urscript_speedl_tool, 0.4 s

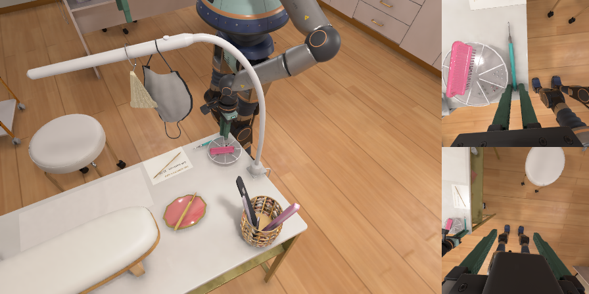R -312 427 875, 0 100 0, -49 0 87, 80. L 10 780 656, -7 100 -3, -48 0 88, 15. Camera 793, 0 79 61, 100 0 0

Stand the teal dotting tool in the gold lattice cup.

speedl(in_tool([0.000, 0.000, 0.000, 0.00, 0.00, 0.00]), a=5) # right
rq_move(0) # right
speedl(in_tool([0.002, 0.002, 0.000, -0.01, -0.01, 0.00]), a=5) # left
rq_move(255) # left
